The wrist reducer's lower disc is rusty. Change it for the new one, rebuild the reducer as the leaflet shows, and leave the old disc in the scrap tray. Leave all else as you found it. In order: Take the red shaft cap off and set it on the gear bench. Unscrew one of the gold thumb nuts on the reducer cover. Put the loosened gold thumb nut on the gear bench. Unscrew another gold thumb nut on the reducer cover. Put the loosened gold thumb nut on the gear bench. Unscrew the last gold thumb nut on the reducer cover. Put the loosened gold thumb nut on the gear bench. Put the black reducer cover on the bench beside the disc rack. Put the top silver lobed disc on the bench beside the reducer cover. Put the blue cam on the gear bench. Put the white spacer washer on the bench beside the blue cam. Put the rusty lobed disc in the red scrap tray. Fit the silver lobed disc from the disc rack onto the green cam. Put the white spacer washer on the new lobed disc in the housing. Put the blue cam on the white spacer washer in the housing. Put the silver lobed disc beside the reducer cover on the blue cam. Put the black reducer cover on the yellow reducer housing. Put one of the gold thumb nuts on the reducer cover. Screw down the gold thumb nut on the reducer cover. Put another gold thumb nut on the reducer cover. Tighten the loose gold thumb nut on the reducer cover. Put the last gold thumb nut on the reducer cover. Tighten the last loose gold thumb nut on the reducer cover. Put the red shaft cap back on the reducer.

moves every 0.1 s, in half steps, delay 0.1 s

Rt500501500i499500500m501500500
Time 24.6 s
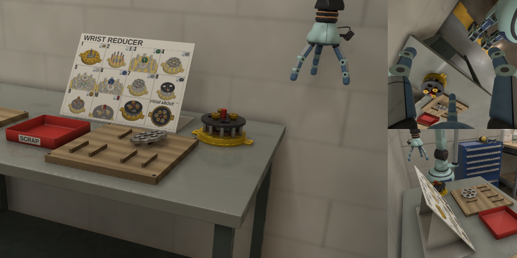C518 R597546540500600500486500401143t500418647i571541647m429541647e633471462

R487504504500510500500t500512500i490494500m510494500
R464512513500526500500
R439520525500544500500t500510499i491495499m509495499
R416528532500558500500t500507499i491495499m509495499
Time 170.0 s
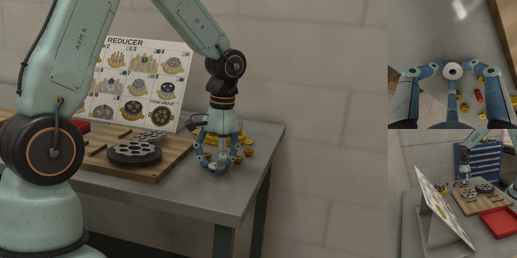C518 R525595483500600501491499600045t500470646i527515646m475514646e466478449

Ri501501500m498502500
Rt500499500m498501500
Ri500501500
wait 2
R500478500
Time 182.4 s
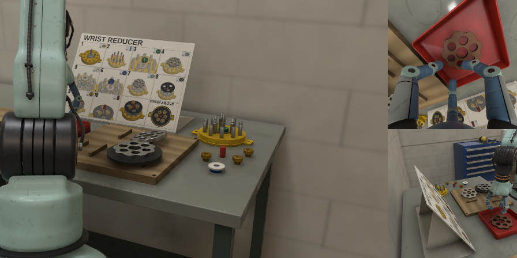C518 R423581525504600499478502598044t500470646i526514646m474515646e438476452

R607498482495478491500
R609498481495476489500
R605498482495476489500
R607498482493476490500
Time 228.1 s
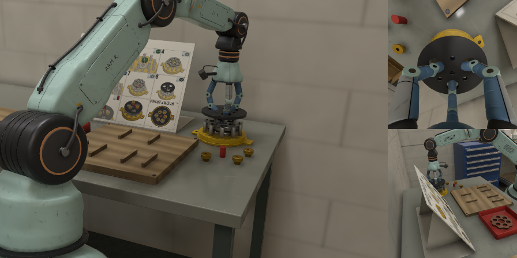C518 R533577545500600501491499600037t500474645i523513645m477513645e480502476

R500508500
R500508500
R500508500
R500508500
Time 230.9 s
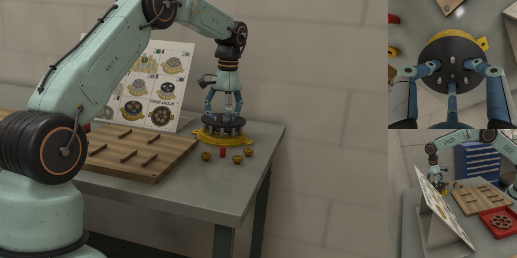C518 R533581545500600501491499600054t500465646i530517647m470517646e480503477

R503438495
R509454481500490500500t500504500i496497500m504498500
R519482461498470501500
R531506436498452501500t500504500i496497500m504498500
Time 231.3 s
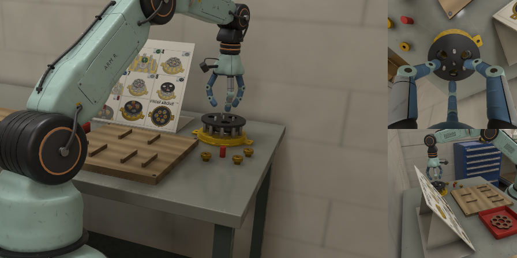C518 R534570542500600501485499599050t500467646i528516647m471517646e480499473

R539526417500438500500t500504500i496498500m504498500
R543532407500434500500t500504500m504498500
R544534405500432500500t500500501m501499500
R537538417500440500500t500506498i490494496m509494497
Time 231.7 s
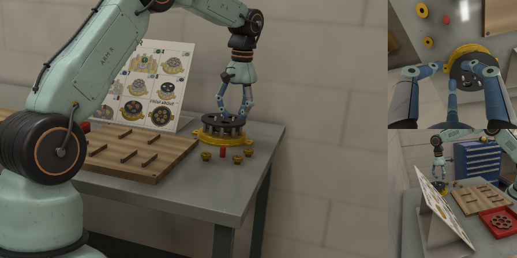C518 R542575524500600501443499582040t500472646i524514647m476514646e481493465

R531542432498450499500t500501500i499499500m501499500
R520540456498466499500t500509497i489494496m511494496
R510536478t500499501i504503502m497502502
R502526493499496498500
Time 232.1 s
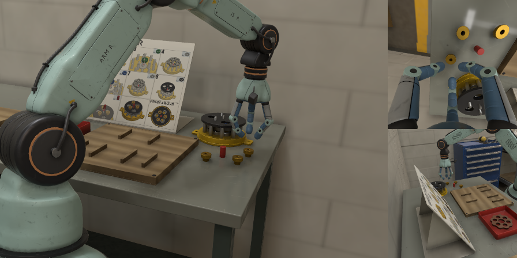C518 R548584511500600501420499560026t500477645i517509644m483510644e483492462

Rm494503502
R500502500500500500500
R500500500
hold
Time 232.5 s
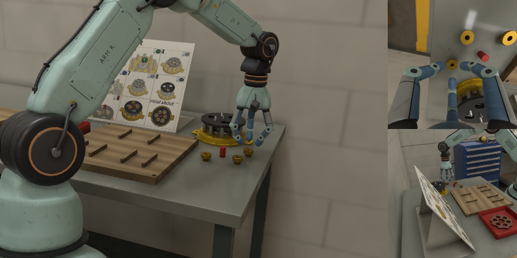C518 R548586511500600501420500560037t500474646i523513647m477513646e483492462

R500508500
R500524500
R500534500
R500532500
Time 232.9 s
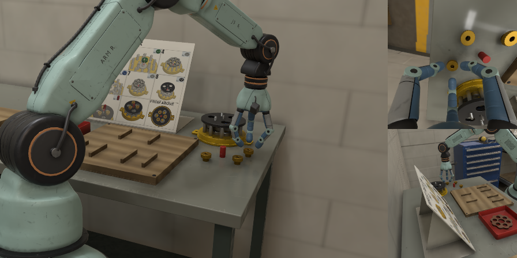C518 R548590511500600500420500560037t500474646i523513647m477513646e484494463

R500522500t500504500i496497500m504498500
hold
R498504501t500504500i495497500m504498500
Rt500504500i495497500m504498500
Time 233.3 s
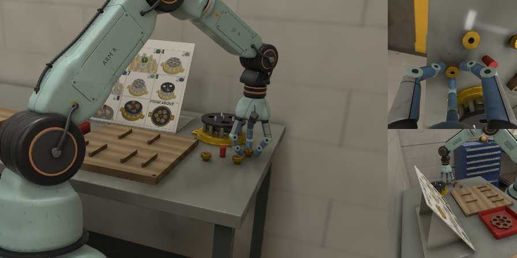C518 R548594511500600500420500560030t500477646i520511647m480512646e485495464

R500500500t500504500m504498500
Rt500502499i497498498m502499499
Rt500505497i492495495m507496496
R500488500t500509495i486492492m513492493
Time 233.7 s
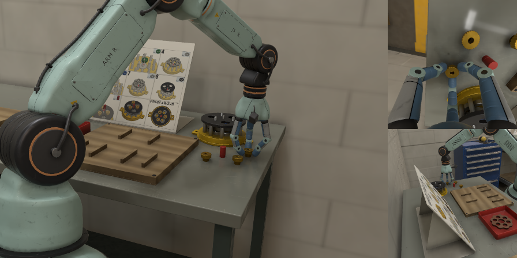C518 R548594511500600501420500560025t500479646i517509646m482510646e485495464

R500468500t500511495i486492492m514492492
R501450502m514492493
R499438504
R493440517500488500500
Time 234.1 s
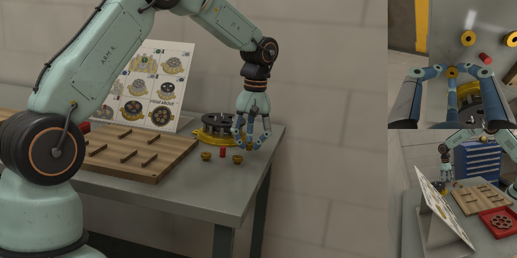C518 R548584511500600501420500560023t500480646i516509646m483510646e483492462

R485454538500466500500
R476464564500444500500i486492493m514492493
R469470583498430501500t500511496
R463476591500424500500t500511495
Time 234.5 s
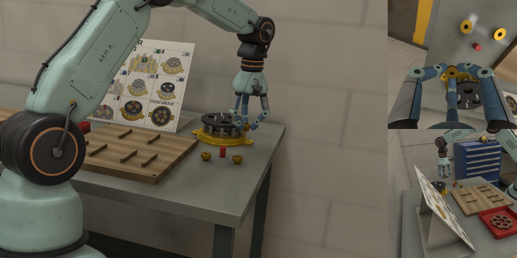C518 R544576521500600500405500532023t500480646i516509646m483509646e481494466

R462476595500420500500
R464476593500420500500
R466478588502426499500
R469484576502436501500
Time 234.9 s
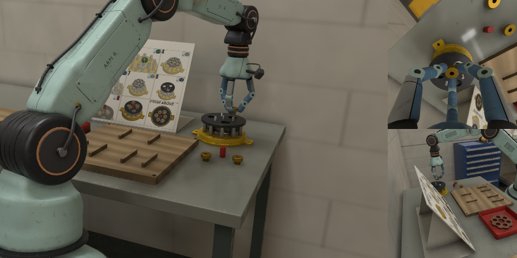C518 R536571541501600500403500474023t500480646i516509646m483510646e481503476

R476496558501450502500
R486510538500466500500
R495520516
R497520505
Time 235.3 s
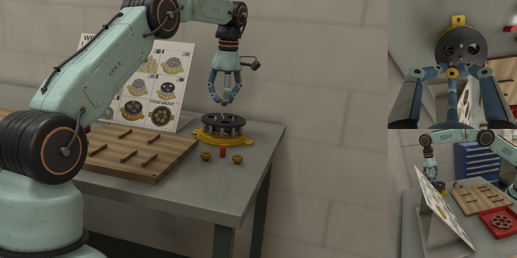C518 R532571553500600500417500444023t500480646i516509646m483510646e482510481

hold
hold
R500500500
hold
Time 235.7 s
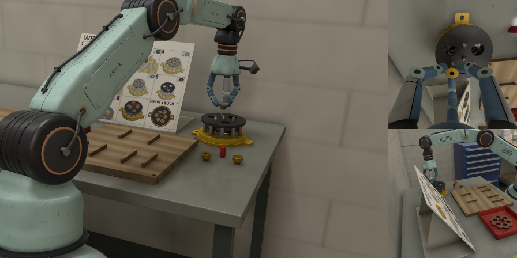C518 R532573553500600500417500444023t500480646i516509646m483510646e482510481

R500502500
R499504498
R499508498
R500510500
R500510500
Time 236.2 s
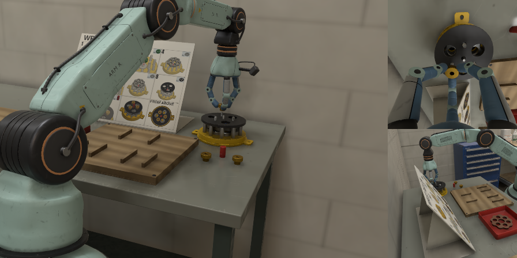C518 R532575552500600500417500444023t500480646i516509646m483510646e482509481

R500510500
R500510500
R500512500
R500508500
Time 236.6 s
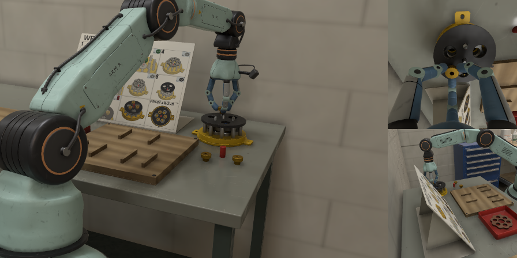C518 R532577552500600500417500444023t500481645i516509646m483510646e482510481

R500504500
hold
hold
R502502499500548500500m515492492
R500502500501596502500
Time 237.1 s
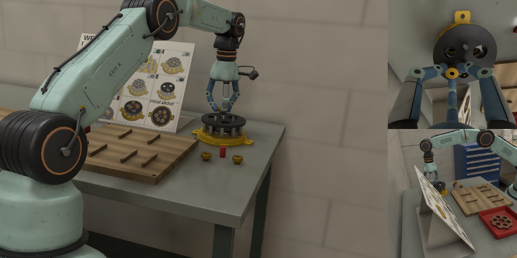C518 R532577552500600500410501456023t500481645i516509646m483510646e482509481

R500502500500616500500
R500502500500618500500
R500502500500614500500
R500502500500614500500
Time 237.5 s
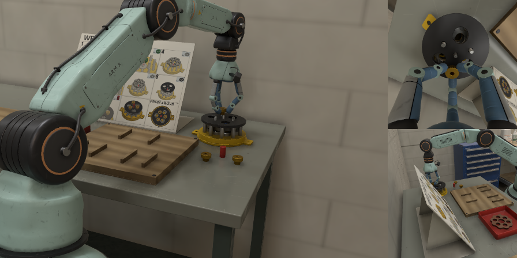C518 R532577553500600500414500550023t500481645i517509646m484510645e482509481

R500502500500616500500
R500502500500616500500
R500502500501618502500
R500502500501618502500
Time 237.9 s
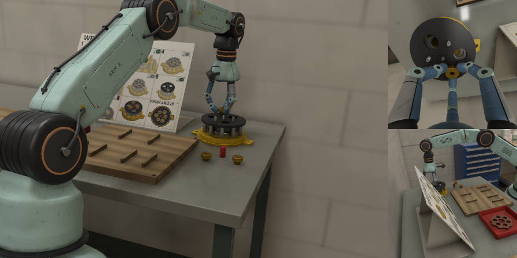C518 R532577553500600501473499596023t500481645i517509646m484510645e482509481

R500502500500614500500i484493493m514491493
R500502500500616500500
R501502502500618500500
R501502502500616500500
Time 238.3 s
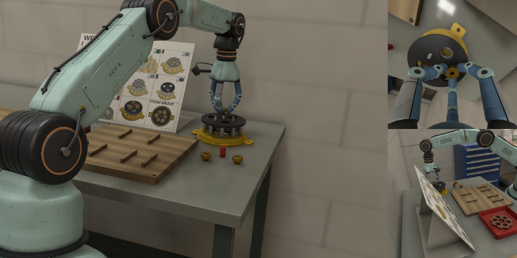C518 R532577553500600500565500576023t500481645i516509646m483510646e482510482

R500502500500616500500
R500502500500616500500
R502502499500614500500
R502502499500614500500
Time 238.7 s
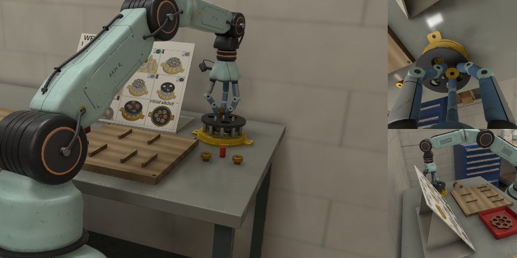C518 R532577553500600500600500509023t500481645i516509646m483510646e482510482

R500502500502614499500
R500502500502616499500
R502502499501618502500
R502502499501614502500
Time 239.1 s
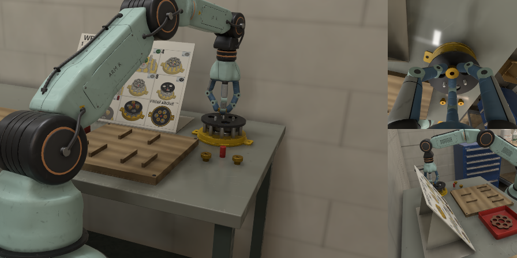C518 R532577553500600501571500430023t500481645i516509646m483510646e482510481

R500502500500616500500
R500502500500616500500t500508497i488495495m511494495
R500502500500618500500t500503499i496498498m504498498
R500502500500608500500t500499500i501500500m499500500
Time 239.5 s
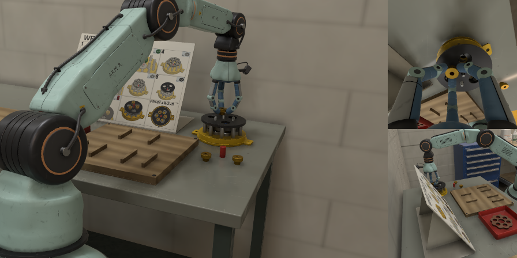C518 R532577553500600501481501402024t500480646i517509646m483510646e482510481

R500504500500566500500t500497500i503502500m497501500
R500504500500524500500t500497500m497501500
hold
Ri503502500
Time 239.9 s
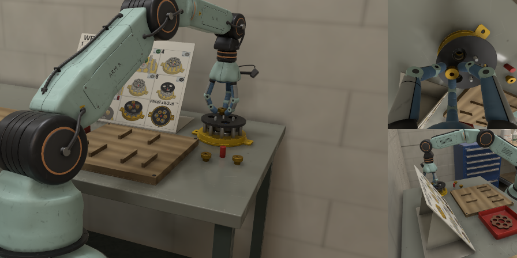C518 R532578552500600501462501407030t500477646i519511646m480511646e482509481

R500498500t500499500m499501500
R500496500500472500500
R500494500500426500500t500498501m499501501
R500494500500394500500
R500496500500382500500
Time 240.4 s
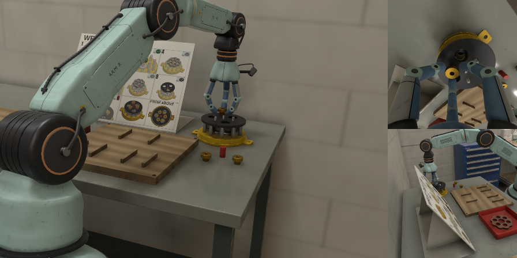C518 R532577552500600501509501400034t500475646i521512646m478512647e482509481

R501500502500380500500
R501500502500380500500
R500500500500382500500
R499500498500382500500
